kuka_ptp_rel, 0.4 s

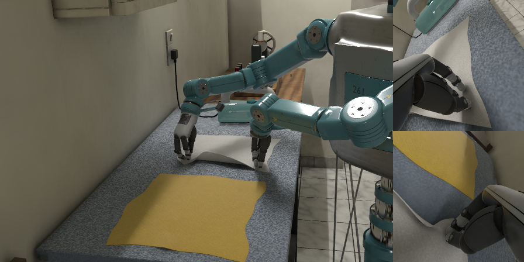R joints 15 59 -8 95 73 -57 -23, 482 -416 835, 1 0 -100, 88 47 1, 0, tips 15 35 123, 20 41 122, 4 44 124. L joints 67 -18 -85 65 78 -58 -41, 327 -242 836, 4 -3 -100, 42 91 -1, 5, tips 15 -39 126, 21 -70 125, 4 -47 125. Torso joints 289. Camera 1195 856 1399, -48 -82 -31, -85 52 -5

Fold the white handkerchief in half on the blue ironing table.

R: PTP_REL {A1 0.11, A2 0.07, A3 -0.02, A4 0.29, A5 -0.16, A6 -0.16, A7 0.36}
R: SET_thumb({thumb_x 1.7, thumb_y 13.4, thumb_z -6.0})
R: SET_index({index_x -1.2, index_y -8.2, index_z -5.1})
R: SET_middle({middle_x 0.9, middle_y -4.3, middle_z -3.1})
L: PTP_REL {A1 0.09, A2 0.06, A3 0.09, A4 0.14, A5 0.01, A6 -0.06, A7 0.06}
L: GRIP(0.3)
L: SET_thumb({thumb_x 3.4, thumb_y -24.6, thumb_z -13.2})
L: SET_index({index_x -1.0, index_y 19.9, index_z -5.6})
L: SET_middle({middle_x 0.8, middle_y 8.9, middle_z -4.5})
